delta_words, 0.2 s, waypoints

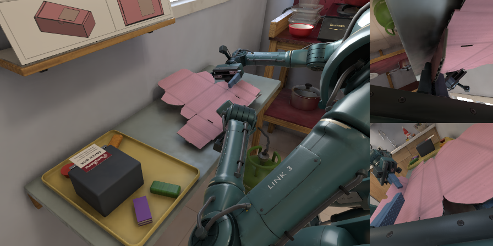R 113 419 847, -55 17 -82, -77 27 57, 108. L 142 443 638, 10 58 81, -66 -57 49, 3. Base. Camera 475, -1 58 82, 100 2 0

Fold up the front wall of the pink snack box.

R right 0 L left 2 down 1 away 1 tipnear 4 tipright 5 close 3
